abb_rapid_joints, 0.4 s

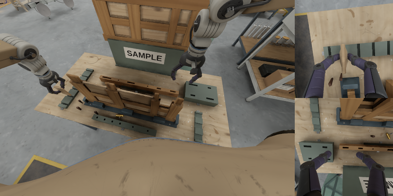R joints 120 28 -118 108 -69 21 99, 379 -224 233, -2 1 -100, 36 93 0, 66, tips 0 -42 146, 0 41 147. L joints 94 33 -127 54 -62 6 -90, 506 484 99, 11 25 -96, 91 -42 -1, 13, tips 0 15 145, 0 -15 146. Torso joints 518. Base. Camera 87 -8 610, 49 -7 -87, -13 -99 0
T_ROB_R: MoveAbsJ [120.1,27.5,-117.6,108.0,-69.2,21.3,99.4], vmax, fine, tool0;
T_ROB_R: g_MoveTo 65.8;
T_ROB_R: Set_thumb [0.0,-41.5,145.8];
T_ROB_R: Set_index [0.0,40.9,146.5];
T_ROB_L: MoveAbsJ [94.2,33.2,-126.6,53.6,-62.4,6.4,-90.0], vmax, fine, tool0;
T_ROB_L: g_MoveTo 13.2;
T_ROB_L: Set_thumb [0.0,14.7,144.9];
T_ROB_L: Set_index [0.0,-15.0,145.7];
Set_torso [517.9];
Set_base [0.0,0.0,0.0];

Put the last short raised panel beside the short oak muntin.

T_ROB_R: MoveAbsJ [120.1,27.5,-117.6,107.8,-69.2,21.4,99.3], vmax, fine, tool0;
T_ROB_R: g_MoveTo 65.3;
T_ROB_R: Set_thumb [0.0,-41.6,146.1];
T_ROB_R: Set_index [0.0,41.3,146.5];
T_ROB_L: MoveAbsJ [100.4,34.1,-127.4,55.5,-67.0,9.6,-95.4], vmax, fine, tool0;
T_ROB_L: g_MoveTo 0.2;
T_ROB_L: Set_thumb [0.0,-10.0,131.4];
T_ROB_L: Set_index [0.0,21.4,123.8];
